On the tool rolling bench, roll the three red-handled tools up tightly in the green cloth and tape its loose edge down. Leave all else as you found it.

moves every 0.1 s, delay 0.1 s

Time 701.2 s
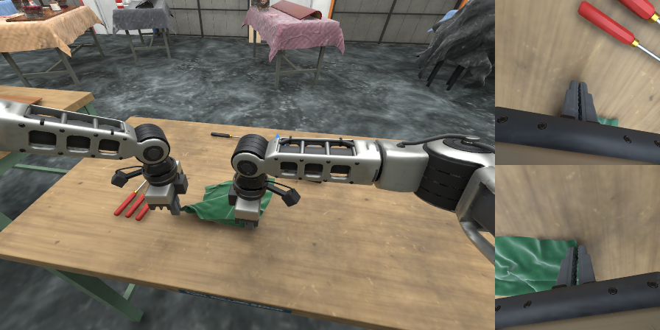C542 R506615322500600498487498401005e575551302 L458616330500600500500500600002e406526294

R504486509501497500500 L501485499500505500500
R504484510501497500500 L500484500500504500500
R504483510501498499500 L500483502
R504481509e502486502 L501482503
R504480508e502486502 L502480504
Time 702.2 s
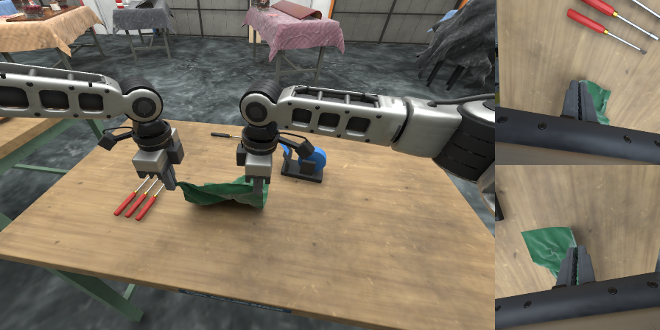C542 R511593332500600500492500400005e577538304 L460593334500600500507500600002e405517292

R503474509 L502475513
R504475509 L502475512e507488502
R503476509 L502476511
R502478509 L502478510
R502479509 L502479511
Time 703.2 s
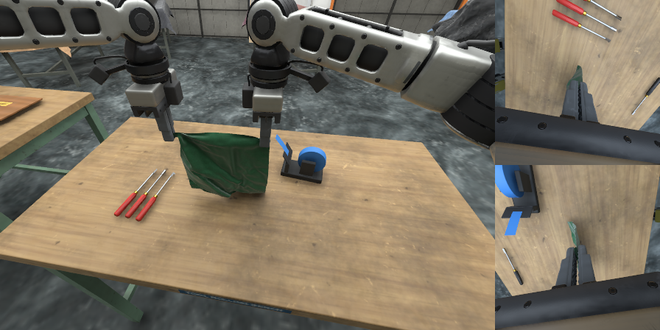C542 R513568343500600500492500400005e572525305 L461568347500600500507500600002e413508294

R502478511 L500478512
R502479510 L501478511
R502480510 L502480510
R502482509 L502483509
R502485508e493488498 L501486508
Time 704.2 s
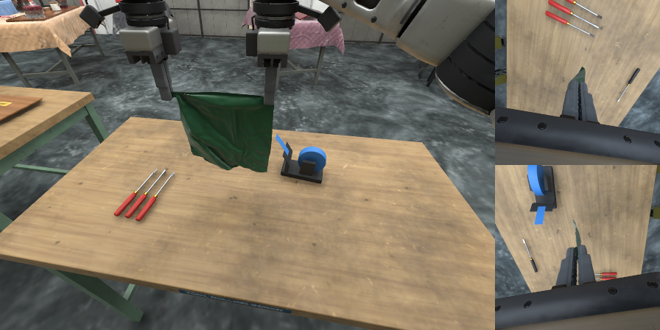C542 R515551352500600500492500400005e565516304 L462551356500600500507500600002e421504297

R500500500 L500500500
hold
hold
hold
hold
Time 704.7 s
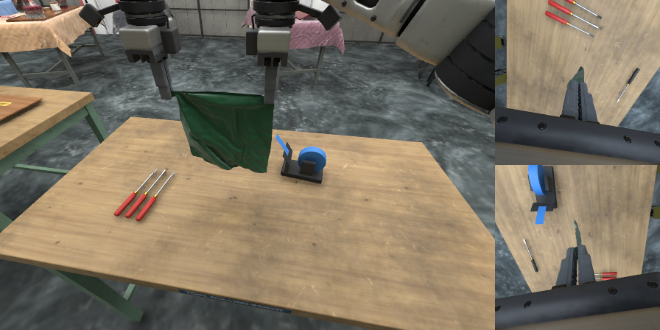C542 R515551352500600500492500400005e565516304 L462551356500600500507500600002e421504297

hold
hold
hold
hold
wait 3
R500505501 L500511501
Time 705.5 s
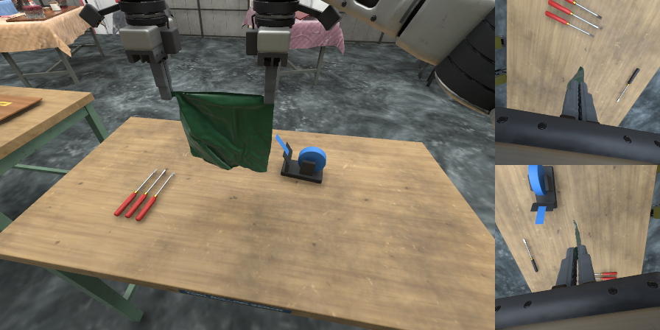C542 R515551352500600500492500400005e565516304 L462551356500600500507500600002e421504297

R500510501 L500521502e498506502
R500511502 L500524502e498507502
R500509502 L500522502e498508502
R499508501 L500519501e498508502
R499507501 L500516501e498506502
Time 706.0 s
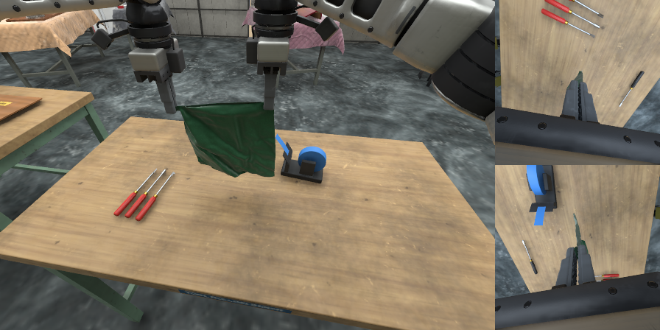C542 R515555352500600500492500400005e565519304 L462562357500600500507500600002e420508298

R499506501 L500514501
R500505501 L500511501
R500503501 L500507500
R500501501 L500504500
L500502500
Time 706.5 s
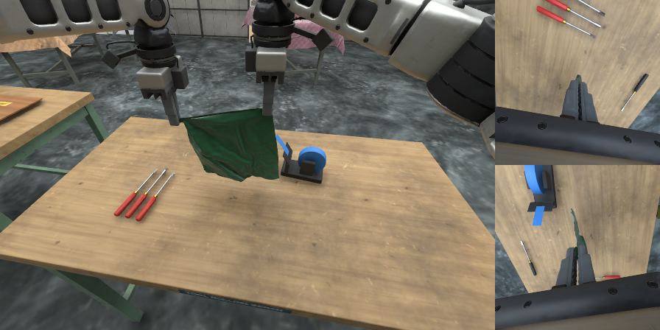C542 R514558353500600500492500400005e565520304 L462568357500600500507500600002e420510299

hold
hold
hold
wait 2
R503503502 L502495502
R505506504 L504490504
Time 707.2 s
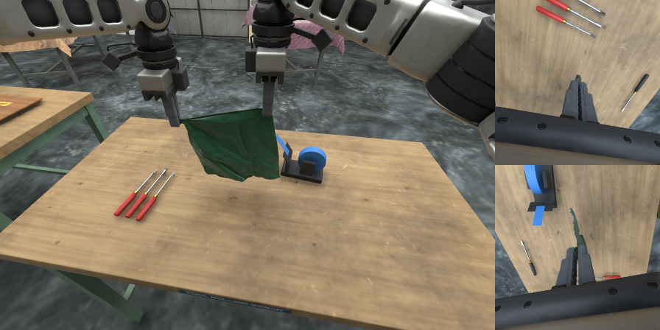C542 R515558353500600500492500400005e565520305 L462568357500600500507500600002e420510299

R506508504 L505490504500501500500
R505508502 L504494502
R504509500 L503497501
R503510499 L502499500
R502512498502500500500 L501503499502500500500
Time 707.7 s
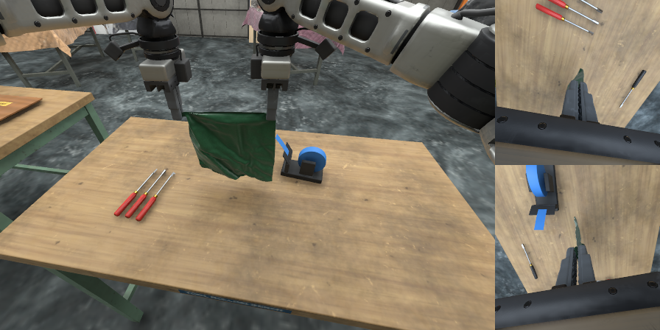C542 R517563354500600500492500400005e568523305 L464564359500600500508500600002e423509300

R500514497505500500500 L500507498505500499500
R500515496506500500500 L499513495506500499500
R499516494506500500500 L499517493506500499500
R499517493506500499500 L499520492506500500500e486501493
R498517492506500499500 L499520491506500500500
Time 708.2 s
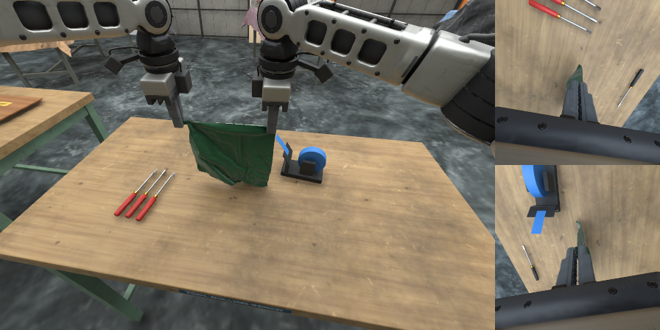C542 R517571352501600510492510401002e575528304 L464571356501600509508491599002e415510297

R498517490505500500500e511505498 L499518489505500499500
R499517488504500500500 L499516487504500499500
R499516486503500500500 L499515485504500499500
R499516484503500500500 L498516484504500500500
R498516483504500499500 L497517483503500500500
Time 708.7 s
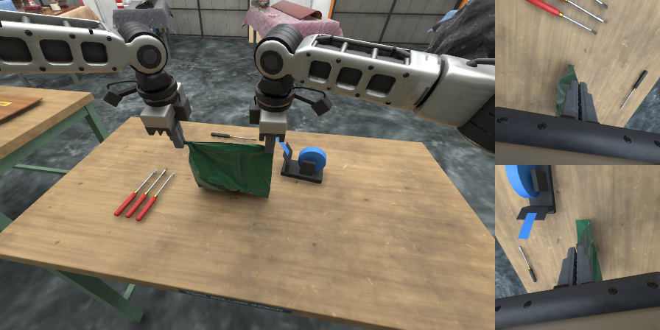C542 R517580346501598519492519402002e581531303 L464580349502598519507481598002e408512293

R498517482504500499500 L498517482503500500500
R498517481503500500500 L499518481504500500500
R499518480503500500500 L499518481504500500500e491503493
R498519480503500500500 L498518480503500499500e491503493
R498519479503500500500 L498518479503500499500
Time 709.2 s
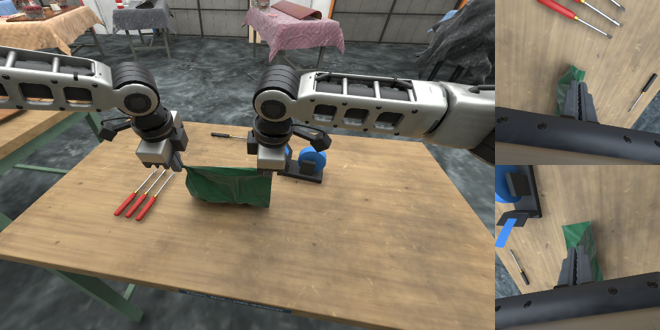C542 R516589335502597526492526404002e585536302 L463590339502597526507474596002e402514289

R498520477503500499500 L497520478503500500500
R498521477503500499500 L497523477502500500500
R498521477502500500500e500508499 L498522476502500500500
R498519478502500500500 L498520476503500500500e492515496
R498518478503500500500 L498519477503500500500e490521495
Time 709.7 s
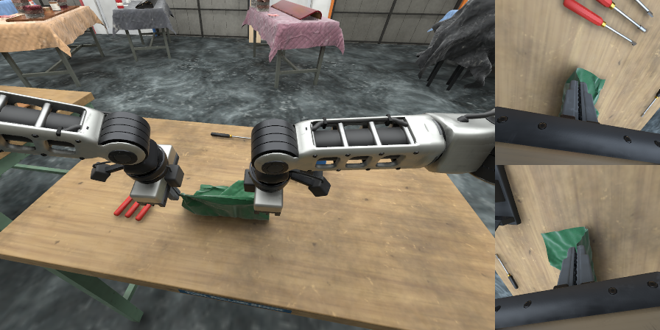C542 R515601322502595531492531405002e585542301 L462602326502595531507469595002e398521286

R499517478 L498517479503500500500
R499515480501500500500 L498515480
R499514481 L499514480
R498513480 L499513481e495514497
R498513480 L498512481e492518494
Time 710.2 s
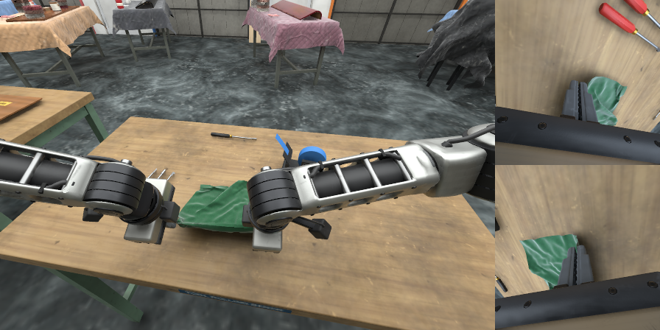C542 R514610311502594534492534406002e583547301 L461610315502594534507466594002e395529285

R498512482 L498511483
R498511484 L498510485
R499509485 L499509486
R499508487 L499508487
R499507488499500500500 L499506488498500500500
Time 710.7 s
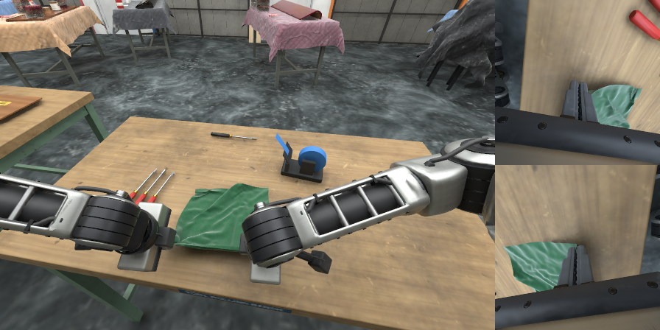C542 R513615302502594534492534406002e581552301 L460616306502594534507466594002e393535283

R499506489497500500500 L499505489497500500500e496506496
R499505490496500500500 L499505490496500500500e498508496
R499504491496500500500 L500504491496500500500e497506497
R499503493496500500500 L500503493496500500500
R499502495497500501500 L500502496497500500500
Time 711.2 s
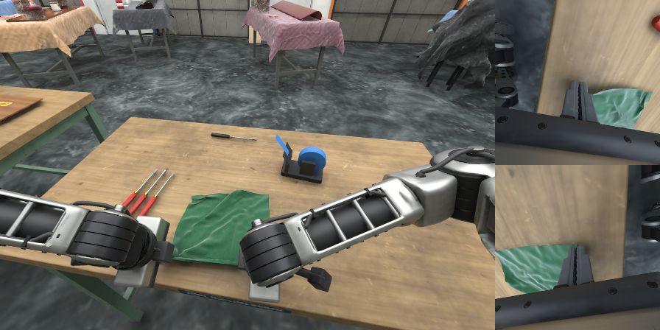C542 R513619296502596528492528404002e580555300 L460619300502596528507472596002e392538281

R500501498498500501500
L500500499
hold
R500500500
hold
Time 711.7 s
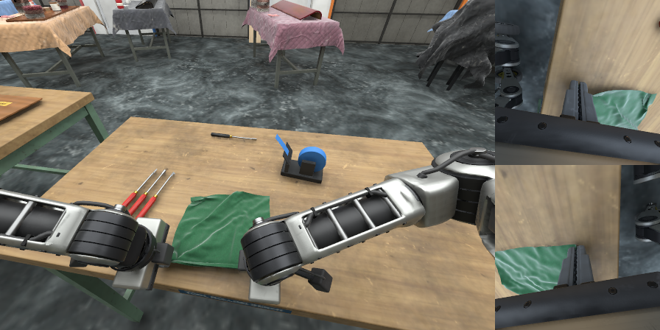C542 R513619295502597526492526404002e581555300 L460619299502597526507474596002e392538281

hold
R500501499499500500507
R500501499497500500512
R500500499496500500500
R500499499497500500500
R500495499497500500500
R500489500
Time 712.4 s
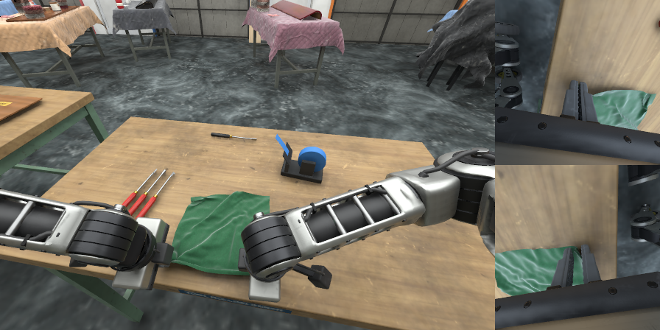C542 R513619294502598521492521403014e581555300 L460619299502597526507474596002e392538281

R500485501498500500500
R500485501497499501497
R496489503497499504500
R492493507497500507500
R487494512497499508500
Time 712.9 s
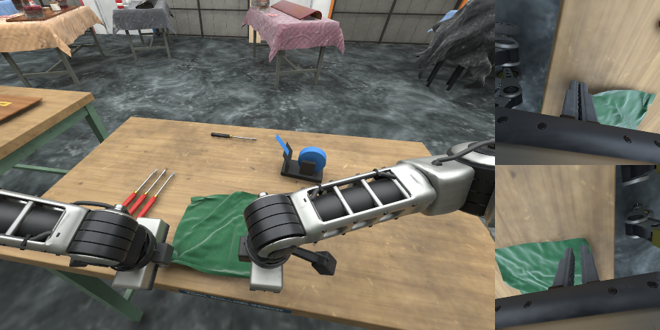C542 R512612296497599516492516402011e584552300 L460619299502597526507474596002e392538281

R483494517498499509497
R479496521497499509500
R477496524497499508500e494499503
R475496525498499508500e491499504
R475496524498499509494e490502502
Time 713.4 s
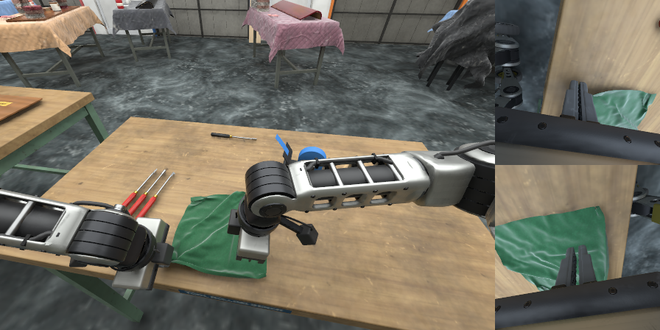C542 R501609306482598510492509401006e582551301 L460619299502597526507474596002e392538281

R476497522497499509500
R476499521497500508500
R477501520499500508500
R477502519500500508500 L500500500499500500500
R477505520500500507500 L500500500498501499500
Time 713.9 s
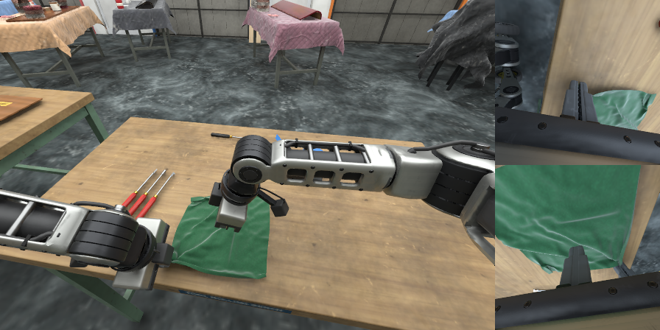C542 R487609318467594505492503400000e576555301 L460619299502597526507474596002e392538281

R476508520500500507500 L500500500497501497500
R476510518500500507500 L500500501497500497500
R479510515500500507500 L500500501497501497500
R483511512500500507500 L499500500497501497500
R488510509500500507500 L499500500497501496500
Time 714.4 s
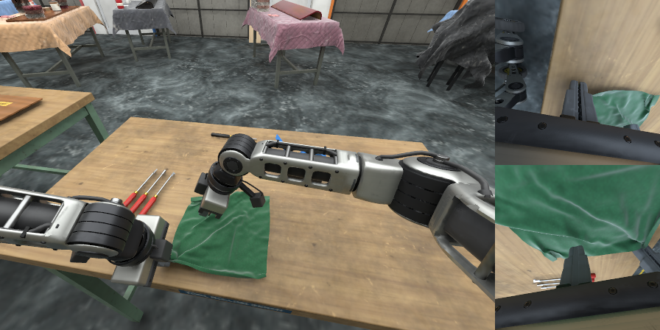C542 R475614328455589504492501400000e567561300 L460619300507598520507479598002e390537278

R493509505 L499500500496501496500
R497508503 L500500500496500497500
R498508501 L500500500497500497500
R498508501 L500499500497501497500
R498506501
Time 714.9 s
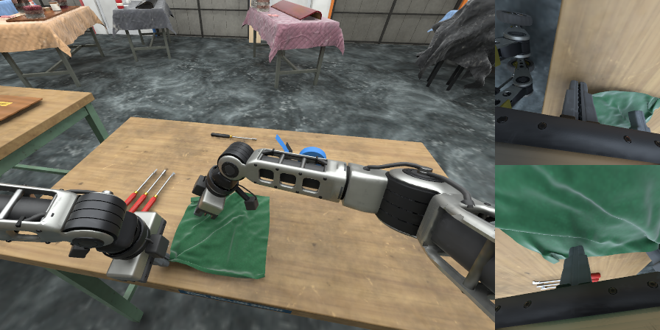C542 R471619330450587504492500400000e564564299 L460619299514598514507485599002e388536275

R499504501 L500500500
R500504500 L500501499498500500500
L499501498497500500500
L499500497498500500500
L498500496498500500500
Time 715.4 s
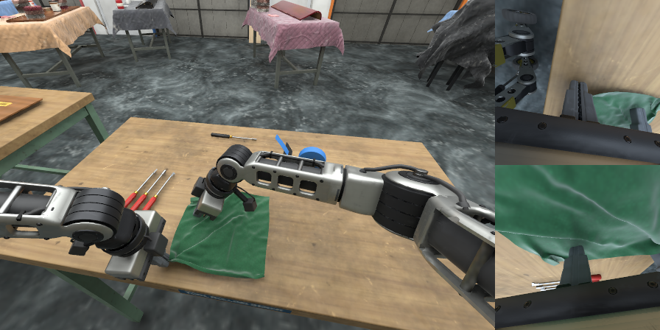C542 R471619330450586504492501400000e564565299 L459619299515598511507488599002e388536275

L498500496498500500500
L498500497497500501500
L498500496
L498500496498500500500
L498500496497500500500
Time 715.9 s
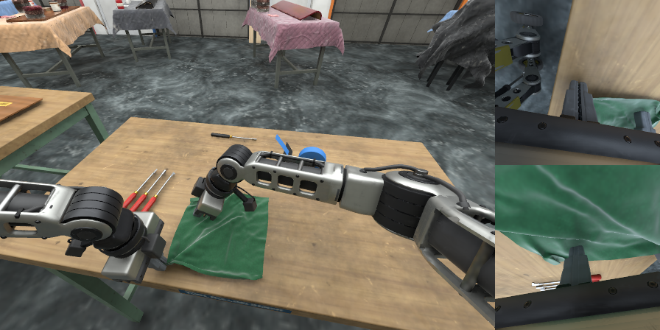C542 R471619330450586504492501400000e564565299 L459619297514599507507492599002e387536274

L498500497497500500500
L499500498498500500500
L499500498498500500500
hold
hold
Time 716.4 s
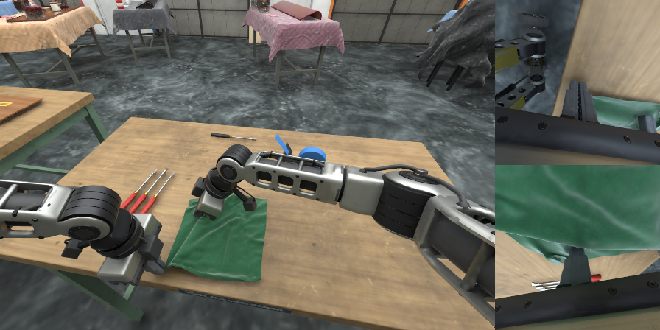C542 R471619330450586505492501400000e564565299 L458619295514599502507497600002e387535274

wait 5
L500500498499500500500
L499500496
L499500495499500500500
L499501495498500500500
L499501496
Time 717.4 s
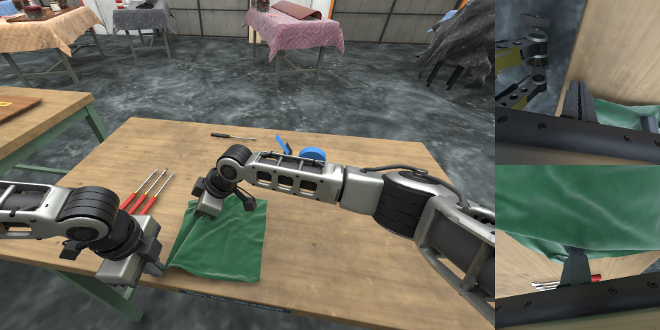C542 R471619330450586504492501400000e564565299 L458619293515599501507498600002e386535274

L499500497
L499500497498500501500
L499500498
hold
hold
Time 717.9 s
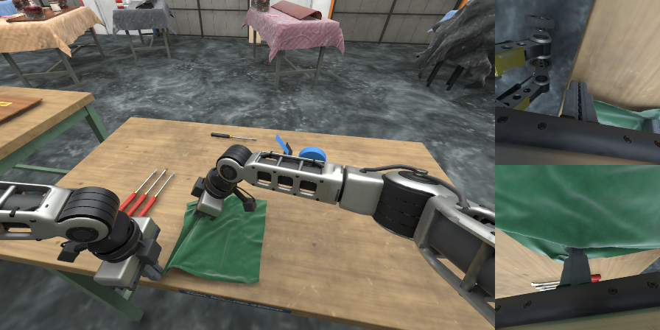C542 R471619330450586504492500400000e564565299 L458619292514599499507500600002e387535274

hold
L500501504
L501503508
L501503508
L500502506500500500515
L500501503500500499507
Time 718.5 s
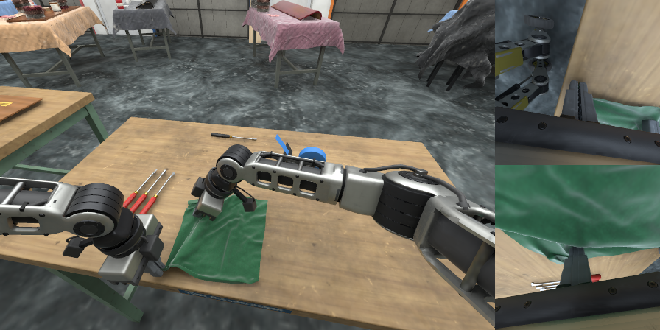C542 R471619330450586504492500400000e564565299 L458620295514599499507500600002e388536276

hold
L500500501
hold
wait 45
L500500500500500500506
hold
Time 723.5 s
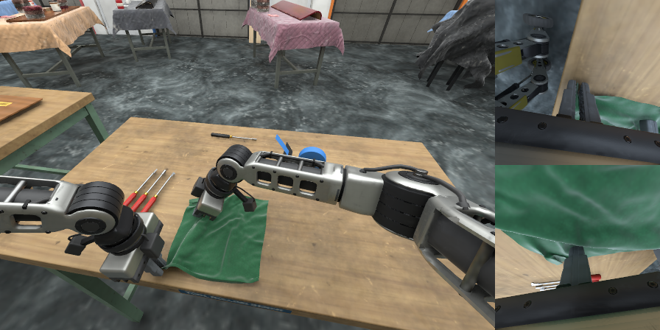C542 R471619330450586504492500400000e564565299 L458620295514599499507500600014e388536275

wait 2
R501503500 L500499501
R502499500 L499495500
R503495500 L498490500500500498505
R503490499 L496485499
R503488499 L495481500500500498500
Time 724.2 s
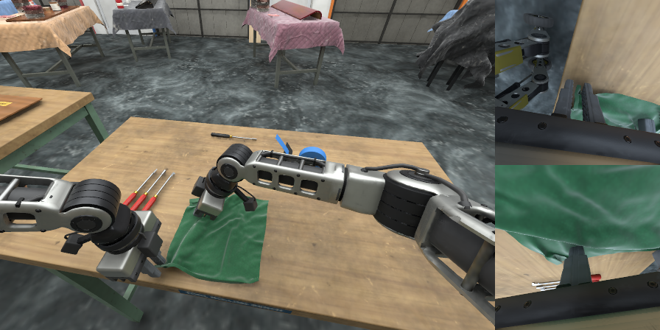C542 R471618330450587504492500400000e565564299 L457617295516599499507500600019e385534272

R504490497e507493503 L493481503500501498500
R506493494e509494502 L490482508500500498500e493492487
R508495490 L487483515
R508495488 L487484519499500499500
R506496486 L489488521499500498500
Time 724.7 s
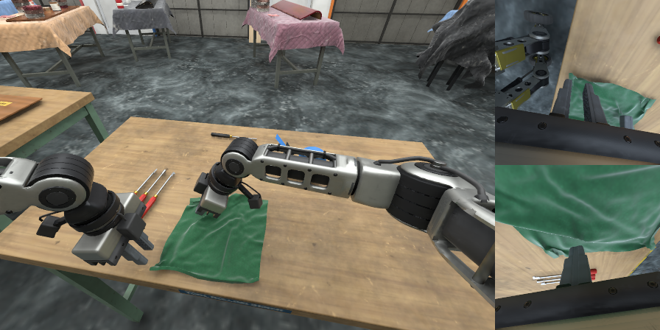C542 R475613327450587504492501400000e571561300 L452606300519598499507500600019e382530265

R502497486 L491492523
R499500485 L495497523
R496502484 L498499523
R494503482 L500500525500501501500
R492503480 L501500527
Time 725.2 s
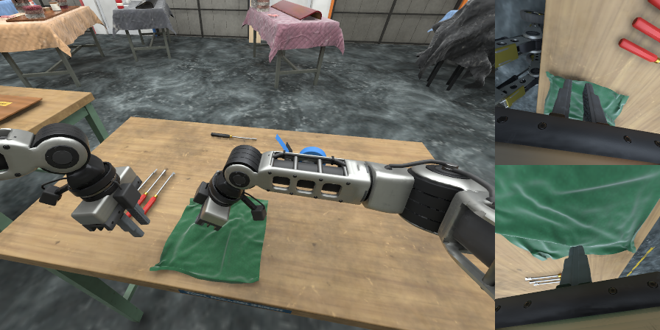C542 R475613318450587505492501400000e572562299 L448603312520598498507501600019e385529270

R493504480 L503501528501500502500
R495505482 L504501527e514494520
R497505485e499503499 L505500525e514495519
R497504489e499501499 L505499523500500501500
R497505493e498502499 L508502521500500502500
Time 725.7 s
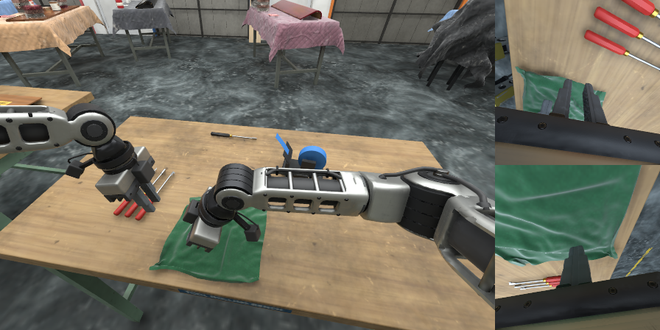C542 R472615309450587504492500400000e571564298 L450603327518598498508500600019e392527281

R498507496 L511506519501500502500
R497506498 L514509517501499502500
R496507498 L516511516500499503500
R496507499 L517511514500500503500
R497506500 L515510511501500502500
